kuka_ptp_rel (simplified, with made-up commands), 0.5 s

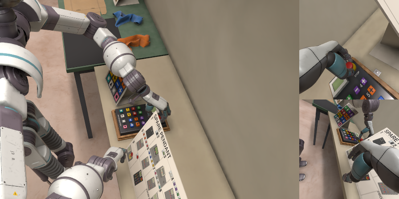R joints 31 90 -73 134 49 -16 3, 310 -293 877, 4 5 -100, 58 81 6, 70, tips 21 13 153, 30 103 155, 6 104 155. L joints 57 32 -83 110 22 -67 62, 568 -45 852, 0 0 -100, -93 37 0, 25, tips 24 -35 153, 34 -79 154, 9 -82 154. Torso joints 568. Base. Camera 275 -1005 2094, 17 65 -74, 97 -24 1

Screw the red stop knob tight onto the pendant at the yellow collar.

L: PTP_REL {A1 0.01, A2 0.01, A3 0.01, A4 -0.04, A5 0.13, A6 0.13, A7 -0.23}
L: GRIP(34.9)
L: SET_thumb({thumb_x 3.9, thumb_y 29.6, thumb_z 7.5})
L: SET_index({index_x 1.9, index_y -17.4, index_z 3.4})
L: SET_middle({middle_x -0.1, middle_y -18.4, middle_z 4.5})
